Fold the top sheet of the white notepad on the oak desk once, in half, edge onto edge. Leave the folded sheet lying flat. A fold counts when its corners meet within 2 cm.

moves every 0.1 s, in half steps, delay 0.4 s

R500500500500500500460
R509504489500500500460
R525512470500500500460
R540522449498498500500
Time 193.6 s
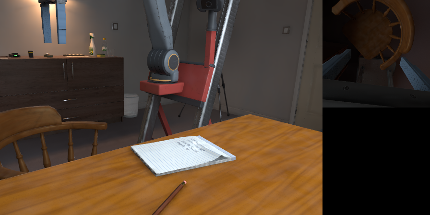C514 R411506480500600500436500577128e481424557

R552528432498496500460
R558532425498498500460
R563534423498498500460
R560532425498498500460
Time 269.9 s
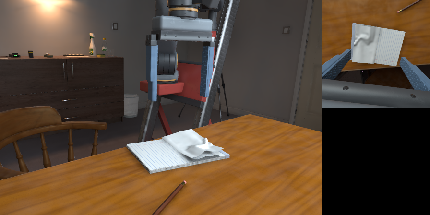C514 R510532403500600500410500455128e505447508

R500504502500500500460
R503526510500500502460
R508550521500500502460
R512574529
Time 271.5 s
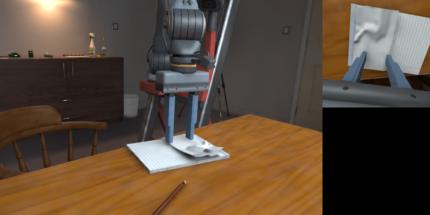C514 R513564414499600499410499456050e507447509

R496506498500500500490
R494506498
R494506498
R494506498
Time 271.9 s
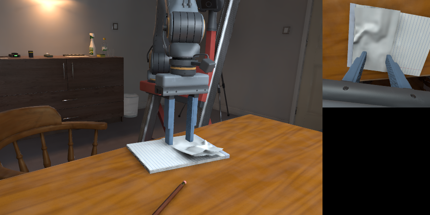C514 R513565414500600500410500455050e507447508

hold
hold
hold
R498500500
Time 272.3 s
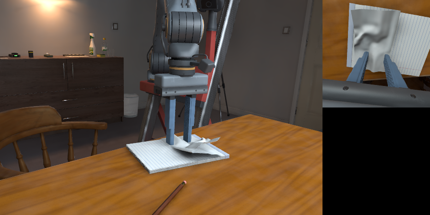C514 R513565413500600500410500455040e507448508

R498492500
R498478500
R498464500498500500540
R498446498498500500540
R497430494500500500540
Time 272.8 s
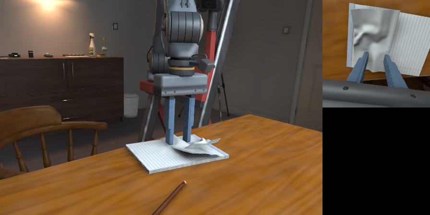C514 R512564413500600500410500456040e507447508

R493414485500500500540
R488410477500500500540
R488418471500500500540
R488436471502500500540
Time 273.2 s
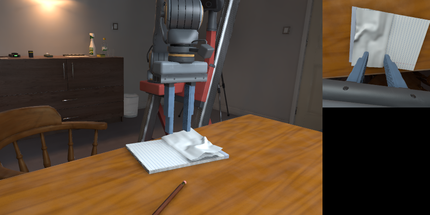C514 R512553412500600499410500456050e506444512

R492456477502500500536
R495476486
R500490494
R500498498
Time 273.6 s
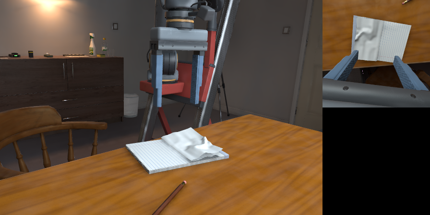C514 R509535407500600499410500455113e505445511

hold
hold
R497528510500500500460
R494558522500500498460
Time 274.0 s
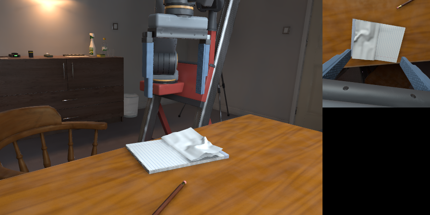C514 R509532405500600500410500455128e505446509

R491578531500500498460
R489586535
R489586531
R490578525500500500460
R495560518500500500460
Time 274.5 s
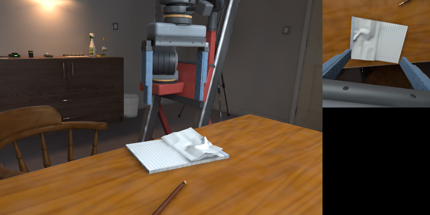C514 R508540408501600500410501456128e504445511

R497542510500500500460
R498528504500500500460
R498520502500500500460
R500514500500500500469
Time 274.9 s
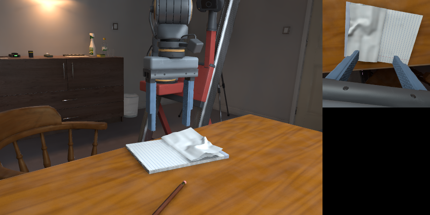C514 R506558414501600500411501455088e504445511

R500512500
hold
R498506500500500502492
hold
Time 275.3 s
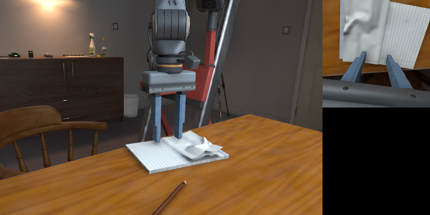C514 R505564415501600500411501455048e504446510

R496506498500500500493
R494506498
R494506498
R494506498
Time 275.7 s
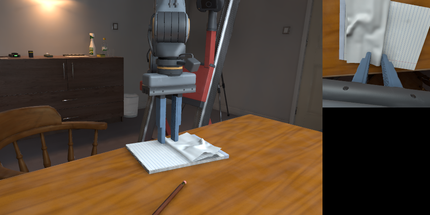C514 R506565415501600500411501455027e504446509

R494506498
hold
hold
hold
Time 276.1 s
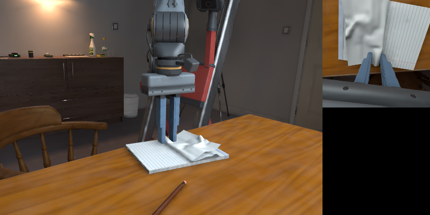C514 R505565415502600501411502455021e503447509

R496500500498500504500
R498492500498500506500
R502478500
R506464500500500502540
R506444497500500500540
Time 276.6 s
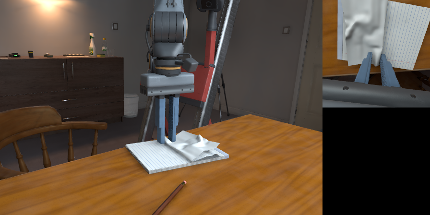C514 R505565414501600500410501455021e503447509

R507428491500500500540
R508416481500500500540
R510412473500500500540
R511420469500500500540
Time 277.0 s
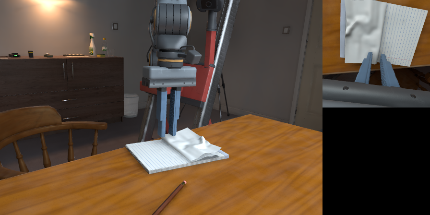C514 R505559414499600500410499455020e504445511

R511436469500500500540
R508456475500500500540
R505474482500500500540
R503488490500500500530
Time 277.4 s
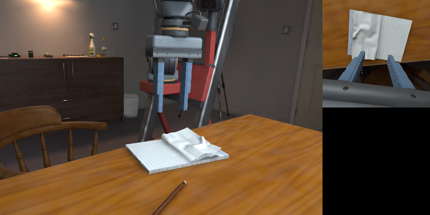C514 R507540409499600499410499456060e505443513

hold
hold
R498514500500522498460
R494528498500546498460
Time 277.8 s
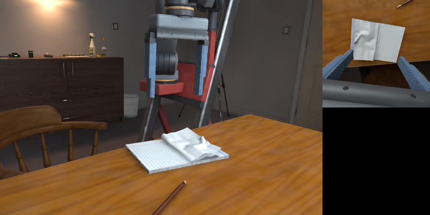C514 R509532404499600499410499455128e505446509

R492540497500564498460
R492546497500576498500
R492552495500586498470
R492556497500592500500
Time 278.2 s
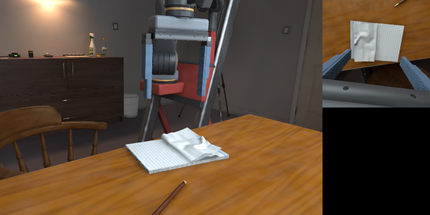C514 R508535404500600500404499471128e505447509

R492556497500594500500
R494554498500590500500
R494548500500578500500
R498540500498566500500
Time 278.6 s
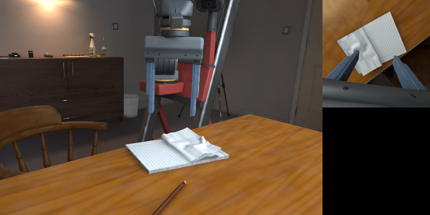C514 R507544403500600500403500526088e504449507

R502534500498550500500
R506526502500532498500
R508518503500516498500
R510512505
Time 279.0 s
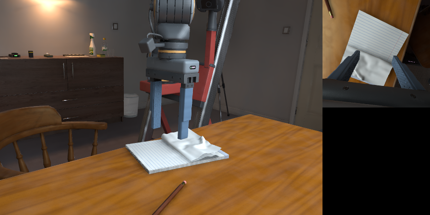C514 R505557403500600500443500582084e504452503

R511510507
R510508505
R510508505
R508508505
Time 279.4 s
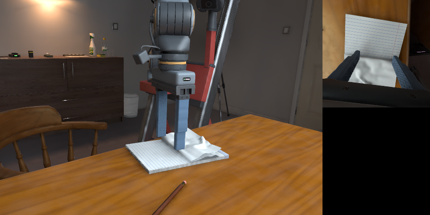C514 R507561404500600500456500590084e504453502

R506508502
R506510502
R504510502
R502508500
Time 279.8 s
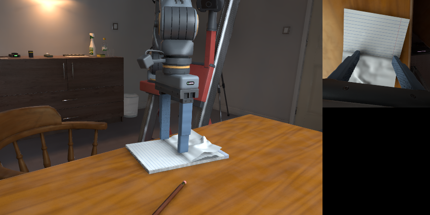C514 R509563405500600500456500590084e505453503

R500508500
hold
hold
R500500500498500500500
